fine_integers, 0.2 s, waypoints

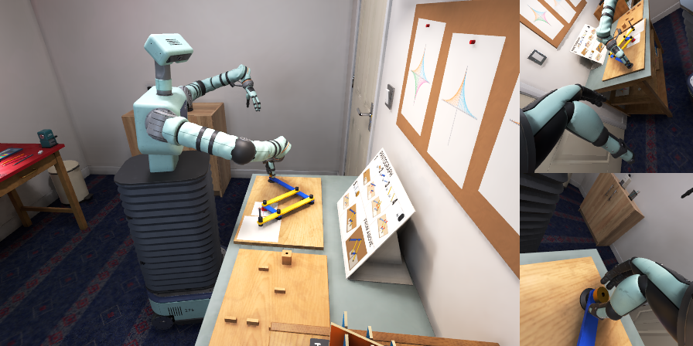R 473 -28 54, 0 0 -100, -23 97 0, 37, tips 13 15 104, 18 64 106, 3 64 105. L 420 370 273, 0 0 -100, -50 87 0, 81, tips 13 10 103, 18 -89 104, 3 -90 105. Base. Camera 344 -1304 734, 5 88 -46, 100 -8 -5
47347,-2797,5372,-3685,31157,-3,3663,1257,1450,10445,1820,6351,10563,306,6395,10545,42038,36959,27256,-8147,30323,39,8060,1277,1034,10331,1779,-8903,10426,345,-8952,10525,0,0,0

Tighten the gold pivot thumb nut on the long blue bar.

47303,-2834,5319,-6121,30785,-10,3653,1251,1461,10446,1818,6345,10565,308,6401,10541,42029,36941,27257,-8146,30326,35,8060,1277,1030,10332,1780,-8899,10427,345,-8948,10526,0,1,-1
